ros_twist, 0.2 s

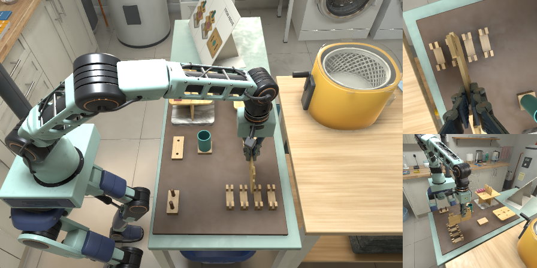R 612 41 172, 1 -1 -100, -100 0 -1, 5. Base. Camera 515 -478 953, -6 61 -79, 100 3 -5

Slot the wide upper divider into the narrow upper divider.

twist: {linear: {x: -0.103, y: 0.187, z: 0.086}, angular: {x: 0.00, y: 0.00, z: 0.00}}
gripper: {position: 0.000}
cmd_vel: {linear: {x: 0.000, y: 0.000}, angular: {z: 0.00}}
